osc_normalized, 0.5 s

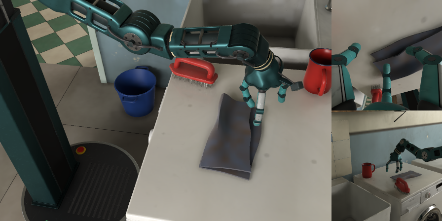R 698 -65 57, -4 1 -100, -84 -54 3, 83, tips 0 -75 153, 50 29 152, -14 8 153. Camera 672 -850 807, -20 68 -70, 97 22 -7

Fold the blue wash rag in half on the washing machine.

[0.007, -0.177, -0.030, -0.014, 0.017, -0.122, -0.12, 0.000, 0.000, 0.000, 0.000, 0.000, 0.000, 0.000, 0.000, 0.000]
